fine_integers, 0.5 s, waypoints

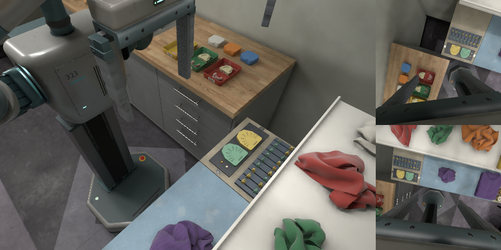R 520 -54 650, 0 0 -100, 0 -100 0, 128. L 435 562 544, -3 5 -100, 36 -93 -6, 128. Base. Camera 750 -243 914, -41 48 -77, 76 65 0
51973,-5429,65019,31402,-1,-43,12800,43452,56179,54361,-30330,-5694,244,12800,0,0,0

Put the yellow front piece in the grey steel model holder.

52010,-5459,65012,31412,-13,-18,12800,36140,55133,42632,-29880,-8642,574,12800,-13,-9,-2
